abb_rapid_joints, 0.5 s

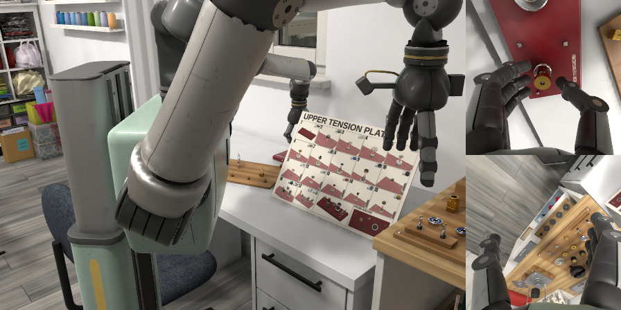R joints 155 18 -123 94 -84 59 60, 467 -131 376, 0 0 -100, 0 100 0, 126, tips 0 -75 145, 23 74 147, 0 74 147, -23 74 147. L joints -26 112 -15 53 -65 41 94, 320 809 73, 0 0 -100, -87 -50 0, 36, tips 0 28 145, 23 -26 147, 0 -26 147, -23 -26 146. Torso joints 564. Base. Camera 260 -788 629, -12 93 -35, 99 11 -4
T_ROB_R: MoveAbsJ [154.9,18.2,-123.3,93.7,-84.0,59.1,59.7], vmax, fine, tool0;
T_ROB_R: g_MoveTo 126.1;
T_ROB_R: Set_thumb [0.0,-75.3,145.1];
T_ROB_R: Set_index [23.0,73.6,146.7];
T_ROB_R: Set_middle [0.0,73.6,146.7];
T_ROB_R: Set_ring [-23.0,73.6,146.7];
T_ROB_L: MoveAbsJ [-26.4,111.7,-14.8,52.8,-65.4,40.9,94.4], vmax, fine, tool0;
T_ROB_L: g_MoveTo 36.4;
T_ROB_L: Set_thumb [0.0,27.6,144.9];
T_ROB_L: Set_index [23.0,-26.1,146.8];
T_ROB_L: Set_middle [0.0,-26.5,146.7];
T_ROB_L: Set_ring [-23.0,-25.6,146.2];
Set_torso [564.0];
Set_base [0.0,0.0,0.0];

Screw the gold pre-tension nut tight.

T_ROB_L: MoveAbsJ [-27.2,110.9,-12.3,51.5,-67.6,39.7,102.6], vmax, fine, tool0;
T_ROB_L: g_MoveTo 34.4;
T_ROB_L: Set_thumb [0.0,26.2,144.8];
T_ROB_L: Set_index [23.0,-24.2,146.7];
T_ROB_L: Set_middle [0.0,-24.3,146.6];
T_ROB_L: Set_ring [-23.0,-24.2,146.1];
